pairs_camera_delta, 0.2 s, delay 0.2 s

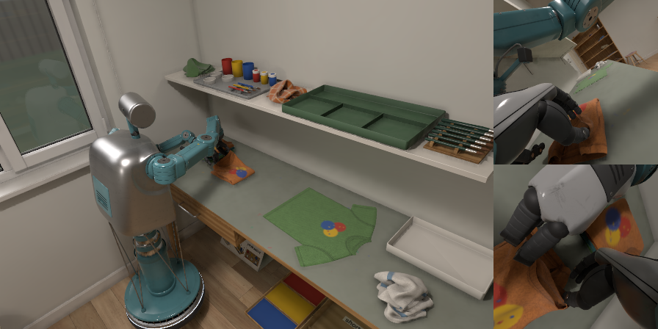R -109 -66 2020, 69 71 15, -44 25 86, 29, tips 15 25 125, 21 69 125, 4 69 125. L -200 -15 1957, 42 90 13, -74 25 63, 29, tips 15 -25 124, 21 -69 126, 4 -69 125. Base. Camera 1875, -9 -85 -52

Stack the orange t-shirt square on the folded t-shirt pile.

R: position x=-1 y=-22 z=-11 rotation rx=+6.6 ry=-2.8 rz=+4.8 grip=+5 thumb thumb_x=+0 thumb_y=-2 thumb_z=+0 index index_x=+0 index_y=+2 index_z=+0 middle middle_x=+0 middle_y=+2 middle_z=+0 | L: position x=-6 y=-13 z=-15 rotation rx=+4.6 ry=-9.5 rz=+3.8 grip=+4 thumb thumb_x=+0 thumb_y=+2 thumb_z=+0 index index_x=+0 index_y=-1 index_z=+0 middle middle_x=+0 middle_y=-2 middle_z=+0 | base forward=+0 left=+0 turn_left=+0.0
